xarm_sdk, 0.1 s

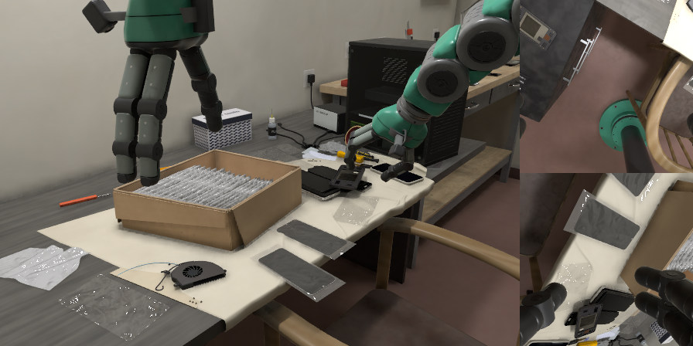R 586 56 211, 55 -10 -83, 72 55 41, 55, tips 0 -41 146, 12 31 147, -12 31 147. L 536 514 392, 0 -1 -100, 41 -91 1, 126, tips 0 75 145, 12 -74 147, -12 -74 147. Camera 201 745 520, 65 -66 -38, -72 -69 -3
right.set_servo_cartesian([586.2, 55.6, 211.5, 153.5, 22.1, 116.8])
right.set_gripper_position(370)
right.move_thumb(0.0, -41.2, 145.9)
right.move_index(11.5, 30.8, 146.9)
right.move_middle(-11.5, 30.8, 146.9)
left.set_servo_cartesian([536.4, 513.6, 392.3, 179.5, 0.1, 24.2])
left.set_gripper_position(850)
left.move_thumb(0.0, 75.1, 145.4)
left.move_index(11.5, -74.1, 146.5)
left.move_middle(-11.5, -74.1, 146.5)

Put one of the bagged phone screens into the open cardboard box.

right.set_servo_cartesian([582.0, 99.1, 190.1, 145.7, 21.3, 102.4])
right.set_gripper_position(309)
right.move_thumb(0.0, -33.2, 145.9)
right.move_index(11.5, 29.8, 146.9)
right.move_middle(-11.5, 29.8, 146.9)
left.set_servo_cartesian([531.2, 553.6, 401.3, 180.0, 0.3, 27.2])
